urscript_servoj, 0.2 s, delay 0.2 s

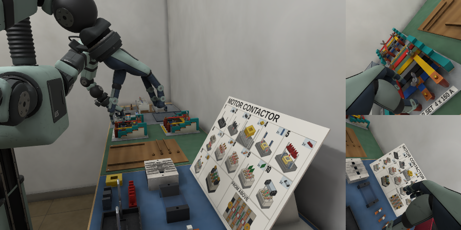R joints 168 75 61 130 84 -22 -49, 368 -294 304, -1 0 -100, 95 30 -1, 81, tips 13 -10 103, 18 89 104, 3 90 105, -11 90 102. L joints 146 37 -75 125 -59 5 -65, 270 500 68, 0 0 -100, -99 -10 0, 25, tips 13 -13 104, 13 -65 106, 5 -37 63, -9 -34 55. Torso joints 743. Base. Camera 367 -780 394, 16 96 -23, 98 -17 -4
servoj([2.9359, 1.3013, 1.0650, 2.2611, 1.4698, -0.3903, -0.8617]) # right
rq_move(0) # right
set_thumb([0.013, -0.010, 0.103]) # right
set_index([0.018, 0.089, 0.104]) # right
set_middle([0.003, 0.090, 0.105]) # right
set_ring([-0.011, 0.090, 0.102]) # right
servoj([2.5468, 0.6508, -1.3152, 2.1788, -1.0251, 0.0906, -1.1294]) # left
rq_move(175) # left
set_thumb([0.013, -0.013, 0.104]) # left
set_index([0.013, -0.065, 0.106]) # left
set_middle([0.005, -0.037, 0.063]) # left
set_ring([-0.009, -0.034, 0.055]) # left
set_torso([0.743])
set_base([0.000, 0.000, 0.0000])

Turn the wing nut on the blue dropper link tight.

servoj([2.5170, 0.5535, -1.2222, 2.2859, -0.9058, 0.3036, -0.8732]) # left
rq_move(228) # left
set_thumb([0.013, -0.023, 0.104]) # left
set_index([0.013, -0.054, 0.105]) # left
set_middle([0.005, -0.037, 0.061]) # left
set_base([0.000, 0.000, 0.0001])
